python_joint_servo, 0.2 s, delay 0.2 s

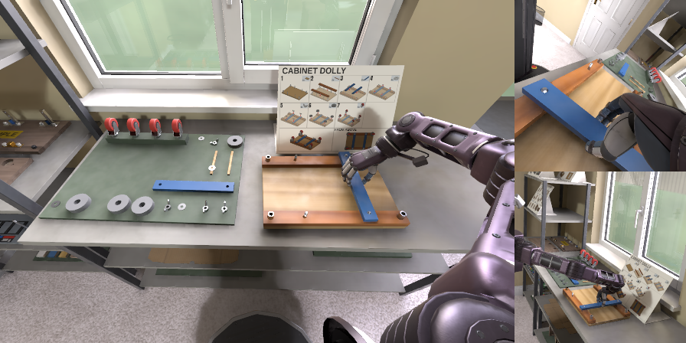R joints 83 71 -104 64 136 -76 -95, 423 -412 60, -11 2 -99, 23 97 -1, 30, tips 12 16 104, 17 59 105, 3 59 105, -11 60 102, -24 55 92. Torso joints 577. Base. Head -15 49. Camera 126 -24 555, 63 -17 -75, -26 -97 0
arm.servo_j([1.441, 1.243, -1.823, 1.111, 2.368, -1.332, -1.652])
arm.gripper.move(0.030)
arm.move_thumb(0.012, 0.016, 0.104)
arm.move_index(0.017, 0.059, 0.105)
arm.move_middle(0.003, 0.059, 0.105)
arm.move_ring(-0.011, 0.060, 0.102)
arm.move_little(-0.024, 0.055, 0.092)
torso.move(0.577)
base.move(0.000, 0.000, 0.000)
head.move(-0.261, 0.854)

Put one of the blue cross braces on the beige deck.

arm.servo_j([1.410, 1.230, -1.820, 1.089, 2.380, -1.318, -1.677])
arm.gripper.move(0.015)
arm.move_thumb(0.012, 0.042, 0.096)
arm.move_index(0.017, 0.045, 0.101)
arm.move_middle(0.003, 0.050, 0.102)
arm.move_ring(-0.011, 0.057, 0.101)
head.move(-0.259, 0.854)
